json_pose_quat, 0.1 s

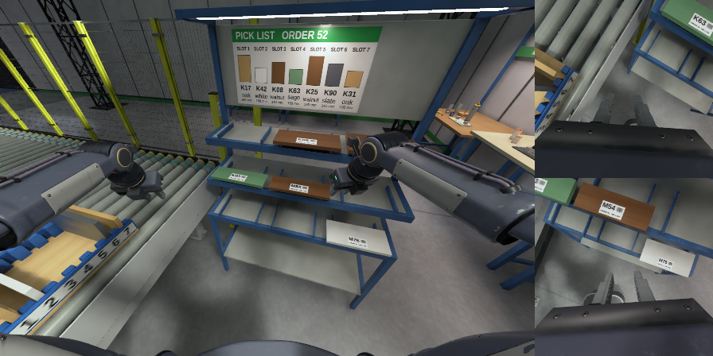R 491 -229 454, 42 7 -90, 17 -99 0, 34. L 491 372 434, 42 8 -90, 17 -98 0, 34. Base. Head 0 37. Camera 59 1 836, 80 0 -61, 0 -100 0
{"right": {"position": [0.491, -0.229, 0.454], "rotation": [0.018, -0.972, -0.084, -0.219], "gripper": 0.034}, "left": {"position": [0.491, 0.372, 0.434], "rotation": [0.021, -0.972, -0.085, -0.218], "gripper": 0.034}, "base": [0.000, 0.000, 0.000], "head": [0.001, 0.649]}

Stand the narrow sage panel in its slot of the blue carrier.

{"right": {"position": [0.491, -0.230, 0.454], "rotation": [0.018, -0.971, -0.088, -0.221]}, "left": {"position": [0.491, 0.370, 0.433], "rotation": [0.019, -0.971, -0.087, -0.220]}}
